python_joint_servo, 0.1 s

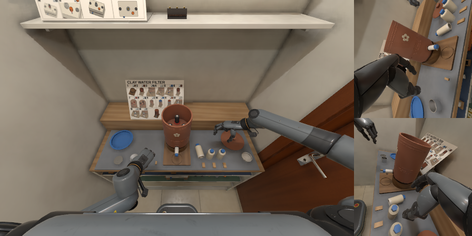R joints 31 75 -54 97 119 -43 -44, 500 -273 260, -19 22 -96, 61 79 6, 69, tips 17 5 124, 28 91 125, 6 89 124, -13 40 67. L joints -17 54 -52 130 -34 -52 40, 365 165 253, 34 30 -89, -81 58 -12, 20, tips 17 -21 124, 26 -72 125, 6 -44 74, -13 -40 66. Torso joints 926. Base. Head 0 50. Camera 127 0 876, 64 0 -77, 0 -100 0
right.servo_j([0.542, 1.305, -0.936, 1.692, 2.069, -0.745, -0.774])
right.gripper.move(0.069)
right.move_thumb(0.017, 0.005, 0.124)
right.move_index(0.028, 0.091, 0.125)
right.move_middle(0.006, 0.089, 0.124)
right.move_ring(-0.013, 0.040, 0.067)
left.servo_j([-0.295, 0.947, -0.906, 2.276, -0.594, -0.902, 0.700])
left.gripper.move(0.020)
left.move_thumb(0.017, -0.021, 0.124)
left.move_index(0.026, -0.072, 0.125)
left.move_middle(0.006, -0.044, 0.074)
left.move_ring(-0.013, -0.040, 0.066)
torso.move(0.926)
base.move(0.000, 0.000, 0.000)
head.move(0.000, 0.873)

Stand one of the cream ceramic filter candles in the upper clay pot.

right.servo_j([0.484, 1.277, -0.934, 1.618, 2.104, -0.715, -0.756])
right.gripper.move(0.062)
right.move_thumb(0.017, 0.008, 0.124)
right.move_index(0.028, 0.089, 0.125)
right.move_middle(0.006, 0.086, 0.124)
right.move_ring(-0.013, 0.040, 0.066)
left.servo_j([-0.296, 0.946, -0.906, 2.275, -0.595, -0.902, 0.700])
left.move_ring(-0.013, -0.041, 0.066)
head.move(0.003, 0.872)
